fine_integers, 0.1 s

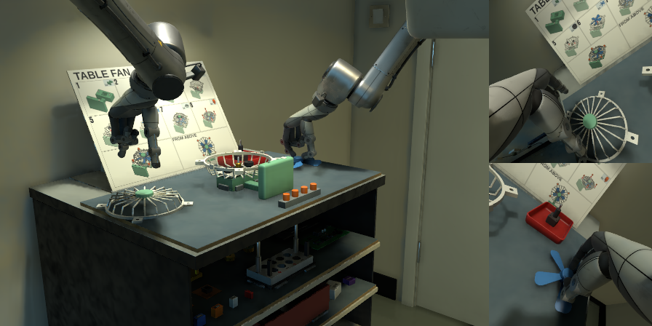R 662 -258 28, 0 0 -100, 99 13 0, 8, tips 17 34 123, 18 68 124, 7 47 80, -11 44 71. L 642 209 113, 0 0 -100, -99 -13 0, 73, tips 9 10 133, 16 -112 134, 7 -47 80, -11 -44 71. Camera -245 675 346, 75 -62 -25, -64 -77 -2
66231,-25840,2796,-20642,-23646,-21,775,1682,3356,12277,1815,6787,12395,680,4716,8015,-1065,4357,7131,64245,20850,11278,23628,-20688,82,7337,875,1004,13303,1633,-11197,13434,672,-4710,8004,-1067,-4368,7110

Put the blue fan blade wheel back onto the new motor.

66231,-25827,2786,-20641,-23644,-22,421,1682,3656,12177,1815,6587,12295,698,4677,7976,-1065,4364,7116,64254,20851,11266,23627,-20688,81,7336,836,1010,13320,1683,-11135,13381,671,-4702,7960,-1065,-4368,7121
